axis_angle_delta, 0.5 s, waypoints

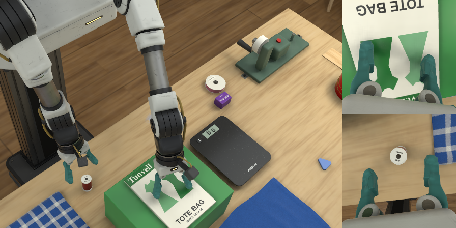R 410 -163 81, 34 2 -94, 5 -100 0, 72. L 646 -51 168, 38 -16 -91, -39 -92 0, 72. Camera 949 -476 1149, -38 47 -79, 69 72 9

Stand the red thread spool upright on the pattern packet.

right position: 1.5 0.0 -4.2; rotation: -0.21 -0.91 0.35 0.1
left position: -5.0 6.0 4.7; rotation: 0.02 -0.02 1.00 5.8
